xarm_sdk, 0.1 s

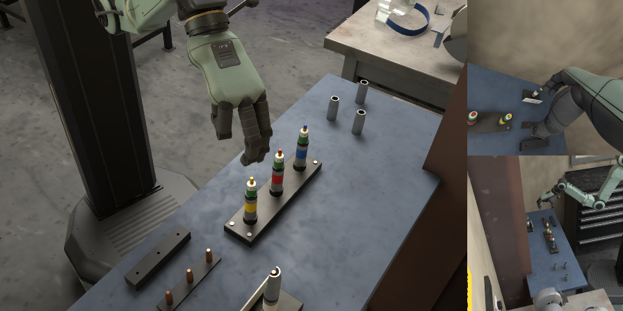R 646 -23 280, 3 -6 -100, 98 -17 4, 87, tips 20 2 149, 30 108 150, 8 107 150, -13 49 79. Base. Camera 1077 -351 767, -57 43 -70, 60 80 0
arm.set_servo_cartesian([646.2, -22.7, 280.0, 177.6, 3.2, 79.8])
arm.set_gripper_position(639)
arm.move_thumb(19.7, 1.7, 148.9)
arm.move_index(30.4, 107.6, 150.0)
arm.move_middle(8.5, 107.1, 149.9)
arm.move_ring(-13.3, 48.5, 79.4)
base.move(0.0, 0.0, 0.0)

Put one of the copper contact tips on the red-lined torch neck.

arm.set_servo_cartesian([647.4, -39.4, 232.8, 177.8, 2.5, 85.9])
arm.set_gripper_position(500)
arm.move_thumb(19.7, 12.7, 148.8)
arm.move_index(30.4, 96.6, 150.0)
arm.move_middle(8.5, 96.2, 149.9)
arm.move_ring(-13.3, 48.5, 79.5)
